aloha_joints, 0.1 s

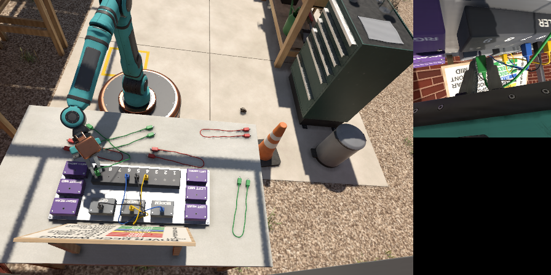R joints 2 3 112 71 36 -91, 800 97 923, 67 53 -52, -62 78 0, 16. Camera 1151 457 1889, -53 4 -85, -15 98 14
[0.036, 0.044, 1.963, 1.238, 0.629, -1.585, 0.14]

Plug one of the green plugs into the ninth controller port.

[0.036, 0.049, 1.968, 1.250, 0.626, -1.600, 0.00]
